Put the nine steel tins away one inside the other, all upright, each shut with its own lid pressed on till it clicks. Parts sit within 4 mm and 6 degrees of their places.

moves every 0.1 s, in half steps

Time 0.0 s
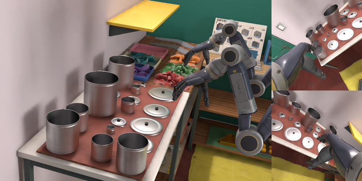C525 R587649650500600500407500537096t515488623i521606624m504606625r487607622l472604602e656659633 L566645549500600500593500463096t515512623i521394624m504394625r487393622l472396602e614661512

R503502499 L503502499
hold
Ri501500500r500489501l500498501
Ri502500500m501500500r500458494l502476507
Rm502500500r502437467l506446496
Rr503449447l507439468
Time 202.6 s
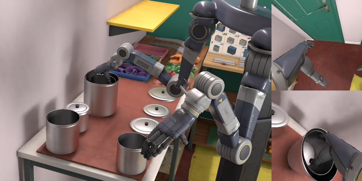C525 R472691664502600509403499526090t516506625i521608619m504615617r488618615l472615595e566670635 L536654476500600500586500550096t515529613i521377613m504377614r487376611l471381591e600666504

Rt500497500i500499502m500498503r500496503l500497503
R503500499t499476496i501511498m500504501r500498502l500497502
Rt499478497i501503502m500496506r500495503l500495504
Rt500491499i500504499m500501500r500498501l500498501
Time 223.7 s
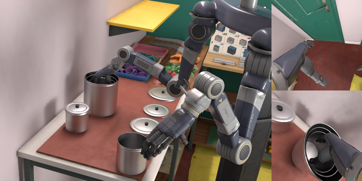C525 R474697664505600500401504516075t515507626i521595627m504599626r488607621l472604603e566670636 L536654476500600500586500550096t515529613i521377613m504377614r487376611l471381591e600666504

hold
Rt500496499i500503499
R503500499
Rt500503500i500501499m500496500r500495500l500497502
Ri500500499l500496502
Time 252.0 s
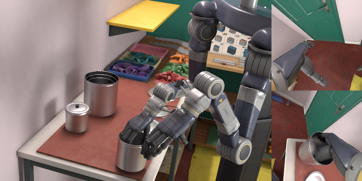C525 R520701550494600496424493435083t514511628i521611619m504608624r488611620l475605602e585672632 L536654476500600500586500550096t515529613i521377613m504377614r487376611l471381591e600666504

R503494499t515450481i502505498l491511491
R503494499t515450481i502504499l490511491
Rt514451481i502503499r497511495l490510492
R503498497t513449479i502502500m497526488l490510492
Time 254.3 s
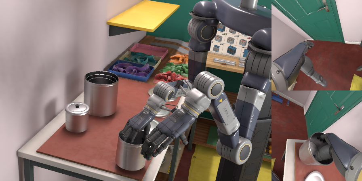C525 R520700550495600496424493435083t514511628i521609623m503609624r487611620l473605602e584672632 L536654476500600500586500550096t515529613i521377613m504377614r487376611l471381591e600666504

Rt509450481m503524489r499509497l489509492
Rl490509492
Rl490509492
Rt510449480l490509492
Rt510450480r498508496l490509492
Rt511452481m503525489l490509492
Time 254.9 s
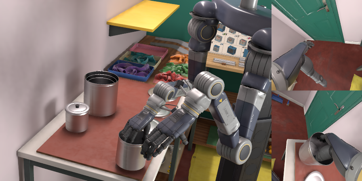C525 R520700550495600496424493435083t513510628i521609623m504608624r488611620l473604602e584672632 L536654476500600500586500550096t515529613i521377613m504377614r487376611l471381591e600666504

Rt512451481l490509492
Rt512452481l490509492
Rt511451480m502526489l490509492
Rr498508497l490509492
Rt512451481i500502499l491509492
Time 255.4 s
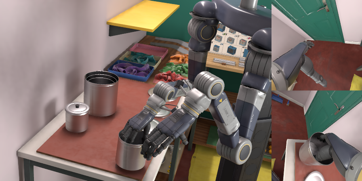C525 R520700550495600496424493435083t513510627i521609623m504609624r488610620l473604602e584672632 L536654476500600500586500550096t515529613i521377613m504377614r487376611l471381591e600666504

Rt513452481l491509492
Ri500503498l491509492
Ri500501499r498507497l491509492
Rt511452481l492509492
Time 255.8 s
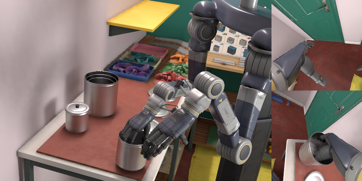C525 R520700550495600496424493435083t514510627i521608623m504609624r488610620l473604602e584672632 L536654476500600500586500550096t515529613i521377613m504377614r487376611l471381591e600666504

Rl492509492
Ri500504498l492509492
Rr497507497l492509492
Rt510452481m501526488l492509492
Rl492509492
Rl492509492
Rl493509492
Rt509452481l493509492
Rl493509492
Rt508452481l493509492
Rr497506498l493509492
Rm500526488l493509492
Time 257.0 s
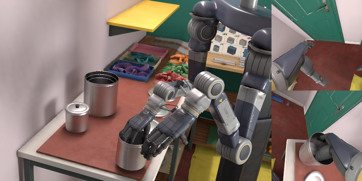C525 R520700550495600496424493435082t513510627i521606624m504609624r488610620l473604602e584672632 L536654476500600500586500550096t515529613i521377613m504377614r487376611l471381591e600666504

Rl494509492
Rl494509492
Rl494509492
Rl494509492
Rl495509492
Rl495509492
Rl495509492
Rl495509492
Rl495509492
Rl495509492
Rr498506497l495509492
Rm499527487l495509492
Rl495509492
Rl495509492
Rl496509492
Rl496509492
Rl496509492
Rr498506498l496509492
Rl496509492
Rl496509492
Rl496509492
Rl496509492
R501494503m498528487r499506498l496509492
R500488506500502500500l496509492
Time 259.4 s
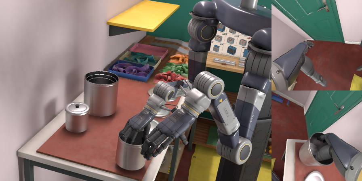C525 R519699550494600496424493435082t512510627i521606624m504608624r487610620l473604602e585672632 L536654476500600500586500550096t515529613i521377613m504377614r487376611l471381591e600666504

R496480511500504500500l496509492
R494472517500506500500r499505498l496509492
R489460524499508502500l496509492
R487454531500510500500l496509492
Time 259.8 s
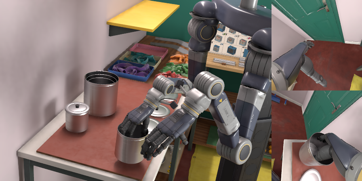C525 R517693554494600495421493439082t512510627i521606624m504608624r487610620l473604602e584672631 L536654476500600500586500550096t515529613i521377613m504377614r487376611l471381591e600666504

R481448542500512500500l496509492
R478444549500514500500l496509492
R478444556500514500500l496509492
R478448560500514500500l496509492
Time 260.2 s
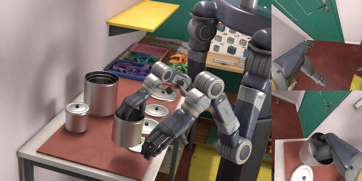C525 R512681565494600495415493447082t512510627i521606624m504608624r487610620l473604602e583672631 L536654476500600500586500550096t515529613i521377613m504377614r487376611l471381591e600666504

R478450562500514500500l495509492
R480452563500514500500r499505497l495509492
R481454565500514500500m497529486l495509492
R482456568500512500500l495509492
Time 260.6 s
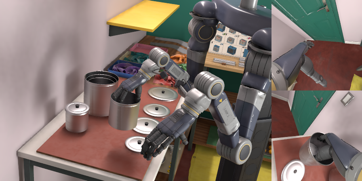C525 R508672577494600495411493455082t512510627i521606624m504608624r487610620l473604602e580672630 L536654476500600500586500550096t515529613i521377613m504377614r487376611l471381591e600666504

R482458568500512500500l495509492
R481460570501512498500l496509492
R479464571501512498500r500506498l496509492
R479468571500514500500l496509492
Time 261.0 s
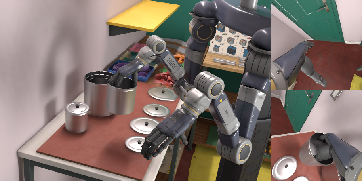C525 R503662595495600495407494465083t512510627i521607624m504609624r487610619l473604602e574672629 L536654476500600500586500550096t515529613i521377613m504377614r487376611l471381591e600666504

R478472573500514500500l496509492e461494514
R479474575500514500500l496509492
R477480577500514500500r500505499l495509492
R475486576500514500500l495509492
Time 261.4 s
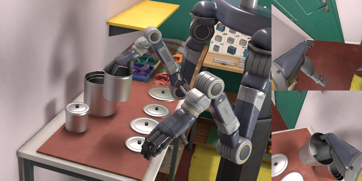C525 R497656612495600495403494475083t512510627i521607624m504609624r487610620l473604602e567670632 L536654476500600500586500550096t515529613i521377613m504377614r487376611l471381591e600666504

R475494576500516500500l495509492
R475498576500516500500l496509492
R472498577500516500500l496509492
R470500578500518500500l496509492
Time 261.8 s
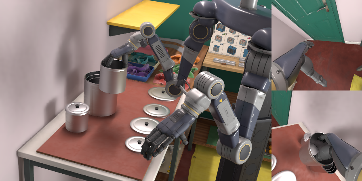C525 R491655629495600495401494487083t512510627i521607624m504609624r488610620l473604602e562669635 L536654476500600500586500550096t515529613i521377613m504377614r487376611l471381591e600666504

R469500576500518500500m497529486l496509492
R469500574502516501500l496509492
R469500574502516501500l496509492
R469502574500516500500r499504498l496509492
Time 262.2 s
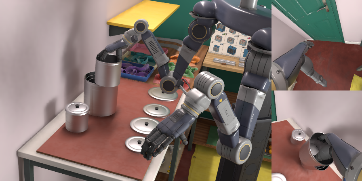C525 R484656644495600496400495498083t512509627i521607624m504609624r488610620l473604602e557667638 L536654476500600500586500550096t515529613i521377613m504377614r487376611l471381591e600666504

R471502568500516500500l495509492
R474502561500514500500l495509492
R479500548500512500500l496509492
R485500535502508501500m497530486l496509492
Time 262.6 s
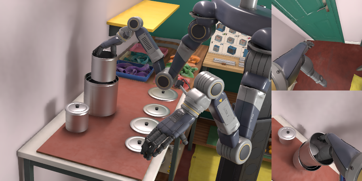C525 R477656659495600495401496510083t512509627i521607624m504609624r487610620l473604602e552664642 L536654476500600500586500550096t515529613i521377613m504377614r487376611l471381591e600666504

R489500524502506501500l496509492
R494500517l496509492
R499498508499502502500l496509492
Rm497529486l496509492
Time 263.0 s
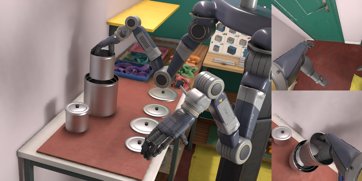C525 R474657664495600496401496513083t512510627i521607624m504609624r487610620l473604602e551663644 L536654476500600500586500550096t515529613i521377613m504377614r487376611l471381591e600666504

Rr500503498l496509492
Rl496509492
Rl496509492
Rl496509492
Rl496509492
Rr499504499l496509492
Rl496509492
Rl496509492
Rl496509492
Rm497528486r499503499l496509492
Rl496509492
Rl496509492
Rl496509492
Rl496509492
Rt510453481m498529486l496509492
Rl496509492
Rl496509492
Rr499503500l496509492
Rt510453482l496509492
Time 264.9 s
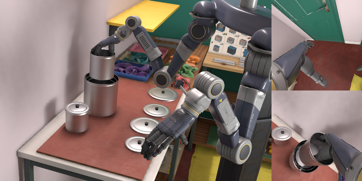C525 R475656664495600496401495513083t512509627i521607623m504609624r488610620l473604602e551663644 L536654476500600500586500550096t515529613i521377613m504377614r487376611l471381591e600666504

Rl496509492
Rr499502499l496509492
Rt510453481l496509492
Rl496509492
Rl496509492
Rr499502498l496509492
Rt509453481l496509492
Rl496509492
Rr499503499l496509492
Ri500502499l496509492
Rl496509492
Rl496509492
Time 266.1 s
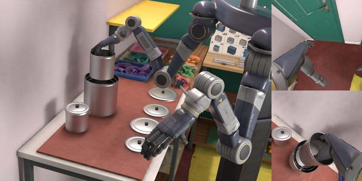C525 R475656664495600496401495513083t512509627i521606624m504609624r487610620l473604602e551663644 L536654476500600500586500550096t515529613i521377613m504377614r487376611l471381591e600666504

Ri500502499l495509492
Rl495509492
Rl495509492
Rr499503500l495509492
Rl495509492
Rl495509492
Rl495509492
Rl495509492
Rl495509492
Rr499503499l495509492
Rl495509492
Rl495509492
Rm499530486r500503498l495509492
Rl495509492
R503500499l495509492
R503502499502500501500l495509492
R503506499r499503499l495509492
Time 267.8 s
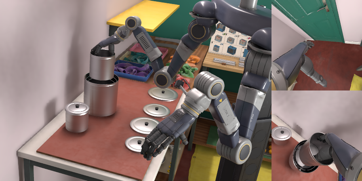C525 R474657664495600496401495513082t512509627i521605624m504609624r488610620l473604602e551664643 L536654476500600500586500550096t515529613i521377613m504377614r487376611l471381591e600666504

R503514497m498529486l495509492
R503522497502500501500l495509492
R505532498l495509492
R503540499l495509492
